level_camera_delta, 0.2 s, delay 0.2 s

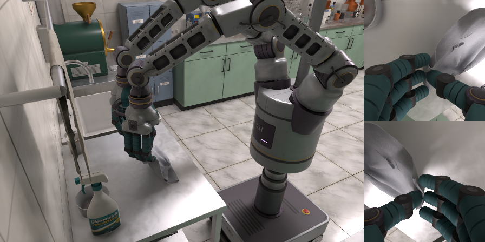R -241 671 1030, -1 100 -1, -95 -1 31, 0, tips 0 -18 230, 37 2 233, 0 9 235, -37 0 233. L -155 669 842, -2 100 0, 31 0 95, 0, tips 0 19 230, 37 -1 233, 0 -9 235, -37 -2 233. Camera 1695, 0 52 86, 100 0 0

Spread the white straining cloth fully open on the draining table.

R504414511498494499500t500506498i500501500m500494498r500500500 L524412512503494500500t500495498i500500500m500506498r500500500
